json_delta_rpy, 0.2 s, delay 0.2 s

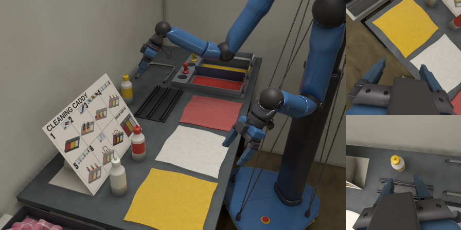R 654 -304 1006, 48 -11 -87, -22 -98 0, 55. L 417 360 979, 50 7 -86, 14 -99 0, 94. Base. Camera 789 1153 1708, -16 -81 -56, -98 20 0

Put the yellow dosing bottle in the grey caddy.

{"right": {"position": {"x": 8.7, "y": 1.5, "z": -0.2}, "rotation": {"roll": 0.0, "pitch": 0.3, "yaw": 0.7}}}
